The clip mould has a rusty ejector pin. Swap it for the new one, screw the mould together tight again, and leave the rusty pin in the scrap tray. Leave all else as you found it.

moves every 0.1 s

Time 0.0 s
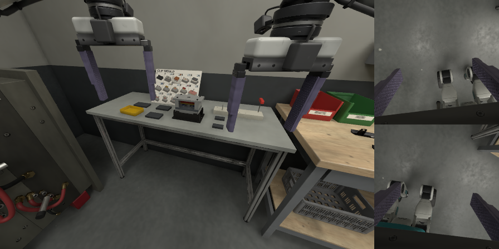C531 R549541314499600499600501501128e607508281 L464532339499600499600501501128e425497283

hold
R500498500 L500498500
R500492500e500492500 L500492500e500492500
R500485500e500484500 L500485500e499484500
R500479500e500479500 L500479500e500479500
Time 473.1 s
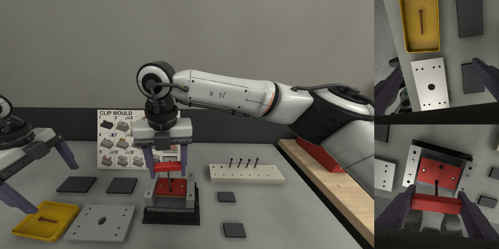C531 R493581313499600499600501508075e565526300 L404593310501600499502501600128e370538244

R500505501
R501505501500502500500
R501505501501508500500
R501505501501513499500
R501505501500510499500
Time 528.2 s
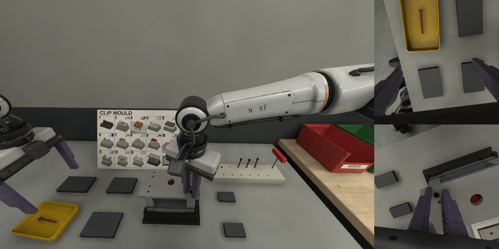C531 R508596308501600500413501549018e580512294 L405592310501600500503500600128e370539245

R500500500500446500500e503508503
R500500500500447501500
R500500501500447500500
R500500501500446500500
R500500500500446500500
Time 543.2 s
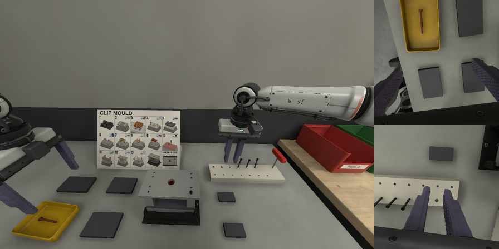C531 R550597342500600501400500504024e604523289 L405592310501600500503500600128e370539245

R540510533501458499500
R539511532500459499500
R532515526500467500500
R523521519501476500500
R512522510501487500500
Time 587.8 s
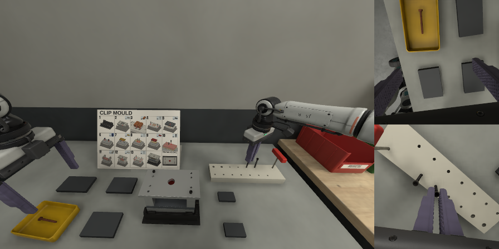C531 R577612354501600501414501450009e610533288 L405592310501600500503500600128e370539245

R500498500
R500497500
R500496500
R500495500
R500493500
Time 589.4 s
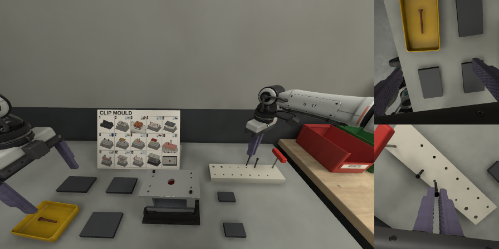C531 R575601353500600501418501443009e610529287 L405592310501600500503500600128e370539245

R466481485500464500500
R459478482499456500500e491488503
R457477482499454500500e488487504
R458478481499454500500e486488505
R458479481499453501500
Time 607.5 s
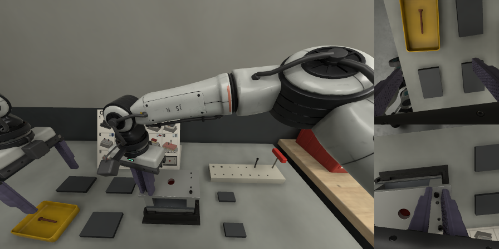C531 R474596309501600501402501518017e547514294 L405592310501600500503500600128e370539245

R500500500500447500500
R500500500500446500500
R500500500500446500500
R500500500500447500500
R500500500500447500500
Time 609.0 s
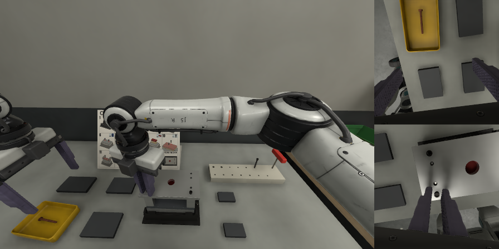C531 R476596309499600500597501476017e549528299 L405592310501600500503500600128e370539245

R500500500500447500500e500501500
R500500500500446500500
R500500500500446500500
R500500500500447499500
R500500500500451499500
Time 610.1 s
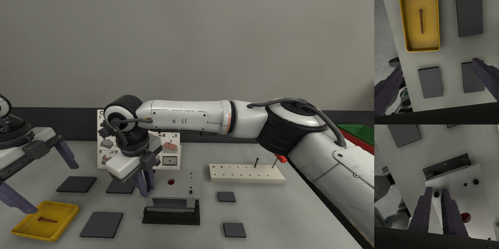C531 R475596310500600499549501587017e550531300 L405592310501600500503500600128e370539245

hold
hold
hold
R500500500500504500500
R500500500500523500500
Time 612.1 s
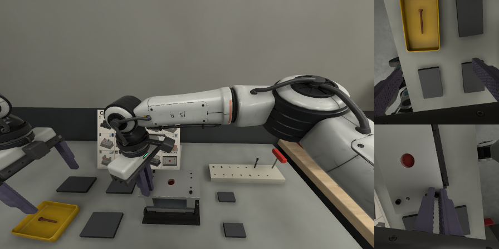C531 R475596308499600501454501411009e549522297 L405592310501600500503500600128e370539245

R500501500500554500500e497487495
R500501500500553500500
R500501500500553500500
R500501500500554500500
R500501500500554500500
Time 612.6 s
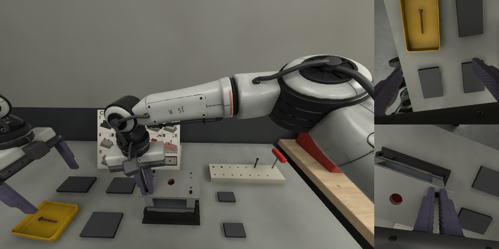C531 R474596308500600501400500494009e548515295 L405592310501600500503500600128e370539245

R500501500500553500500
R500501500500553499500
R500501501500553499500
R500501501500553500500
R500500500500554500500
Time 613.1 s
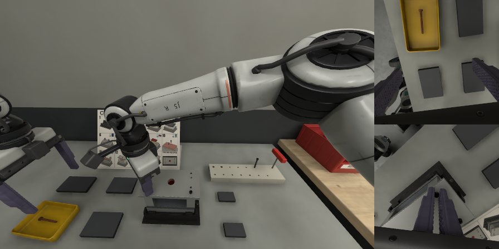C531 R474596309501600500435501576009e545510292 L405592310501600500503500600128e370539245

R500500500500554500500
R500500500500550500514
R500500500500530500508
R500500500500510499500
hold
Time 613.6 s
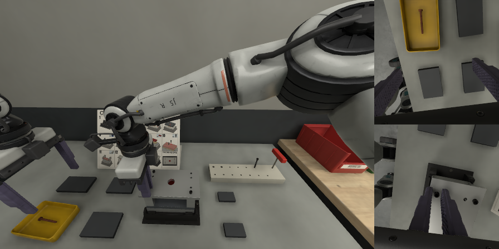C531 R475596310501600499498501600017e543505288 L405592310501600500503500600128e370539245

hold
hold
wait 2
R499500500500477500500
R500500500500454500500
R501500500500447500500
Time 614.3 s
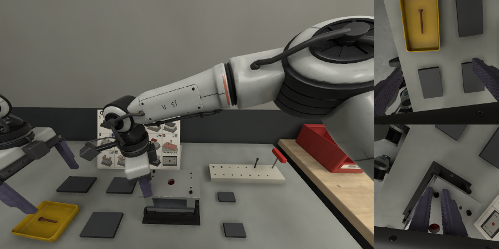C531 R474596309502600500464501593017e544507290 L405592310501600500503500600128e371539245

R500500500500447500500
R500500500500447500500
R500500500500446500500
R500500500500446500500
R500500500500447500500
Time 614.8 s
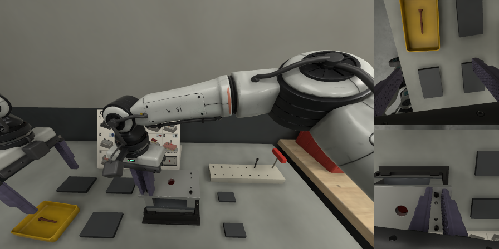C531 R474596308501600501400501507017e547514294 L405592310501600500503500600128e370539245

R500500500500447500500
R500500500500446500500
R500500500500446500500
R500501500500447500500
R500501500500447500500
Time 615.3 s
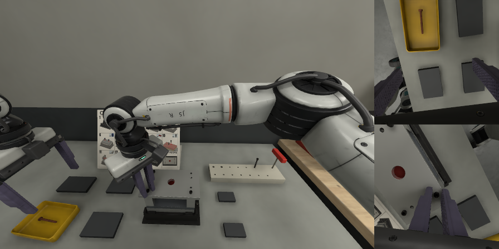C531 R475596308500600502434501425017e549520297 L405592310501600500503500600128e370539245

R500500500500446500500e501506502
R500500500500446500500
R500499501500447500500
R500500500500447500500
R500500500500446500500
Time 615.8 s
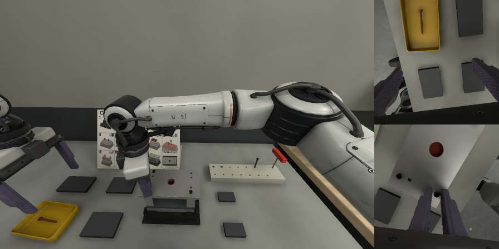C531 R476596308498600501540501408017e549524298 L405592310501600500503500600128e370539245

R500500500500446499500
R500500500500447499500
R500500499500447500500
R500500500500446500500
R500500500500446500500
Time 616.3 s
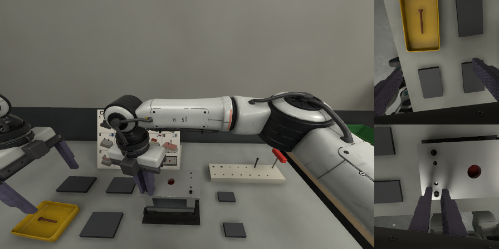C531 R476596309499600499599501487017e550528299 L405592310501600500503500600128e370539245

R500501500500447499500
R500501500500447499500
R499500500500446500500
R500499501500446500500
R501499500500450500500
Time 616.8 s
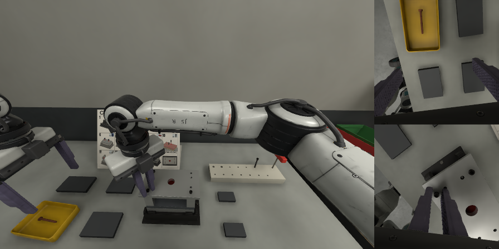C531 R475596310500600499563501577017e550531300 L405592310501600500503500600128e370539245

R500500500500469500500
hold
hold
R500500500500500500483
hold
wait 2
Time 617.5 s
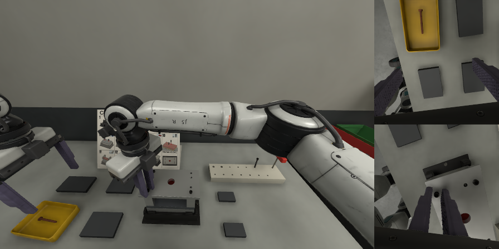C531 R475596310500600499548501588010e550532300 L405592310501600500503500600128e370539245

hold
hold
R500500500500504499500
R500500500500523499500e499495499
R500499500500543500500
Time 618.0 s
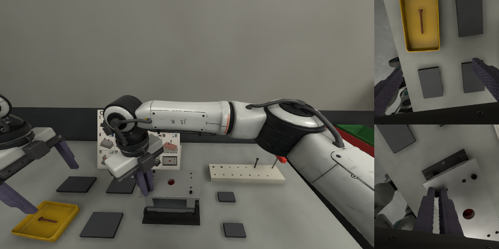C531 R475596310501600499568501573009e549532300 L405592310501600500503500600128e370539245

R500500500500552500500
R500500500500553500500
R500500500500553500500
R500499499501554500500
R500500499501554500500
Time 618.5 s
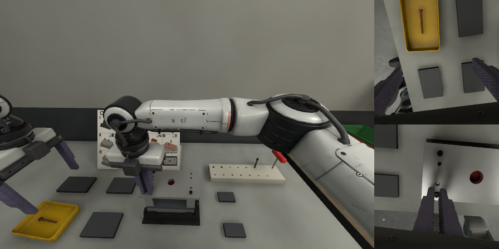C531 R476596309500600500598500480009e549529299 L405592310501600500503500600128e370539245

R500500500500553501500e500490498
R499500500499553501500
R499500500500554500500
R499500500500554500500
R499500500500553500500
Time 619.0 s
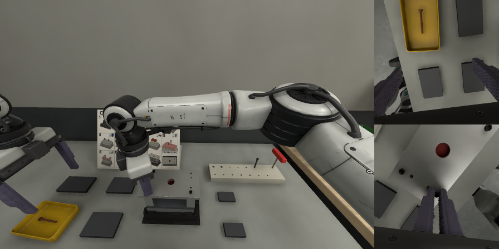C531 R476596308499600500534500406009e549524298 L405592310501600500503500600128e370539245

R499500500500553501500
R499500500501554501500
R499500500501554500500
R499499500500553500500
R499499500500553500500
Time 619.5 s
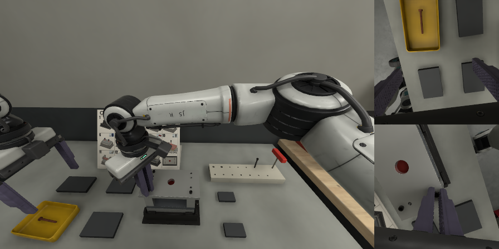C531 R475596308500600501446501416009e548521297 L405592310501600500503500600128e370539245

R499499500500554500500
R499499500500554500500
R499500500501553500500
R500500500501553500500e497486494
R500500500500554500500
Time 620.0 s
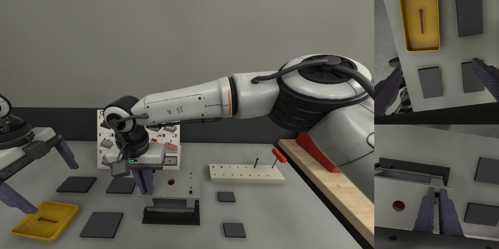C531 R474596308501600501400501503009e547515295 L405592310501600500503500600128e370539245

R500500500500554500500
R499500500500553500500
R499500500500553500500
R499500500500554500500
R499500500500554500500
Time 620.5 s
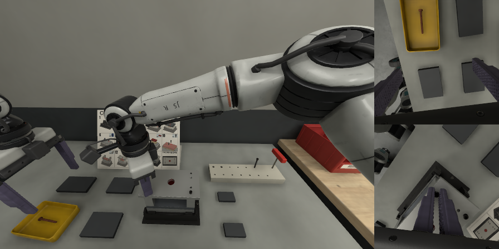C531 R474596309501600499461501592009e545509291 L405592310501600500503500600128e370539245

R500500500500549500515
R500500500500530500508
R500500500500511500500
hold
hold
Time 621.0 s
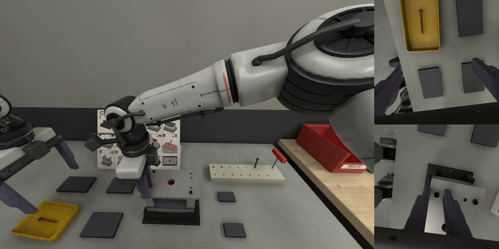C531 R475596310501600499498501600017e544506289 L405592310501600500503500600128e370539245

hold
hold
hold
R500500500500477499500
R500500500500454500500
R500500501500447500500
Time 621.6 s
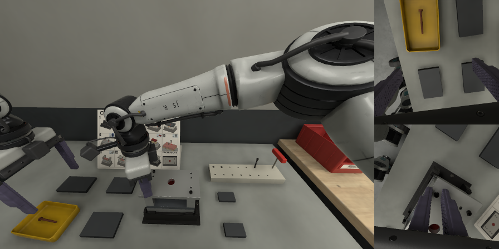C531 R474596309501600499455501589017e545508291 L405592310501600500503500600128e371539245

R501500500501447500500
R500500500500447500500
R500500500500447500500
R500500500500447500500
R500500500500447500500
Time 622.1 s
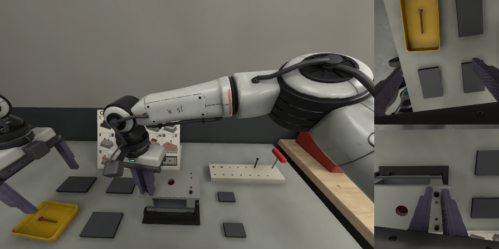C531 R474596308501600501400501508017e547515294 L405592310501600500503500600128e370539245

R500500500500447500500
R500500500500447500500
R500500500500447500500
R499500500500447500500
R500500500500447500500e501506502
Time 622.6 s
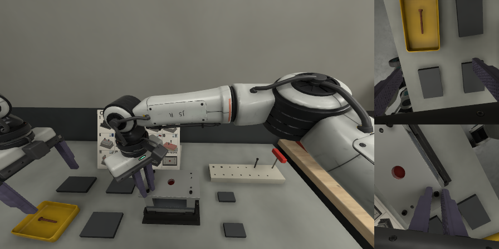C531 R475596308500600501441501419017e548521297 L405592310501600500503500600128e370539245

R500500500500447500500
R500500500500447500500
R500500500500446500500
R500501499500446500500
R500500500500451500500
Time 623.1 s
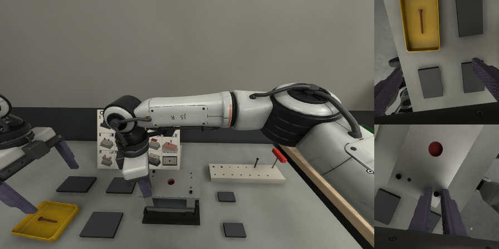C531 R475596308499600501529501404017e549525298 L405592310501600500503500600128e370539245

R500500500500470500500
R500500500500490500500
hold
R500500500500500500483
hold
hold
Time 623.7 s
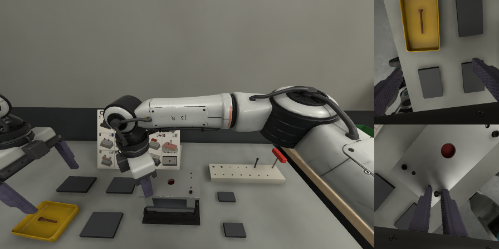C531 R476596308499600500553501415014e550526299 L405592310501600500503500600128e370539245

hold
hold
hold
R500500500500504500500
R500500500500521500500
R500500500500539500500
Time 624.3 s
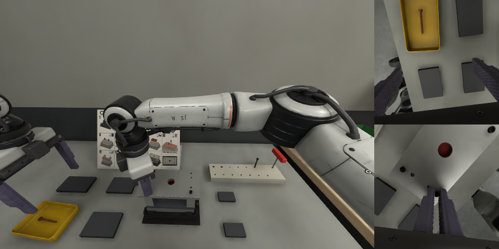C531 R476596308499600501541501409009e549525298 L405592310501600500503500600128e370539245

R500500500500546500500
R500499500499547500500e499490497
R500500500500548500500
R500500500500549500500
R500500500500548500500
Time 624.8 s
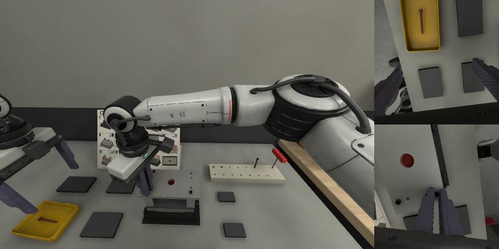C531 R475596308499600501453501412009e549521297 L405592310501600500503500600128e370539245

R500500500500548500500
R500500500500548500500
R500500500500548500500
R500500500500548500500
R500499500500548500500
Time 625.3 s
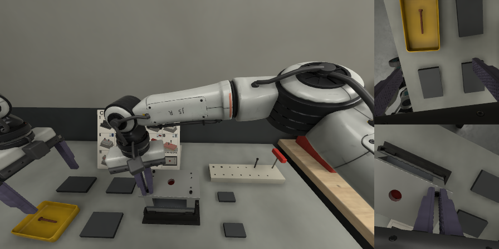C531 R474596308500600501403500475009e548517295 L405592310501600500503500600128e370539245

R500500500500548500500
R500500499500548500500
R500500500500548500500
R499500500500545500514
R499500500500528500508
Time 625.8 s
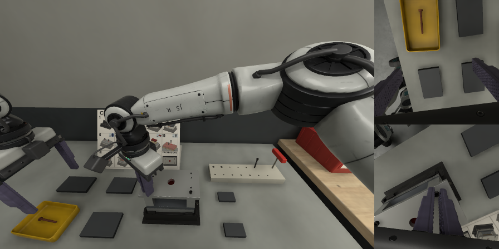C531 R474596309501600500426500568009e546512293 L405592310501600500503500600128e370539245

hold
R499500500500501500500
hold
hold
hold
hold
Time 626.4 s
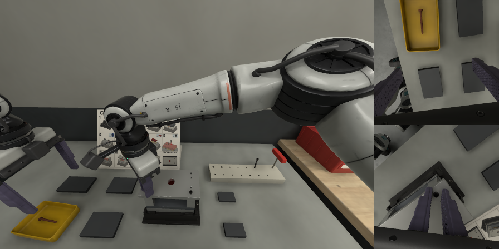C531 R474596309501600500432500574017e546511293 L405592310501600500503500600128e370539245

R500500500500479500500
R501500500500459500500
R501500500500452500500
R500500500500451500500e502506503
R500499500500451500500
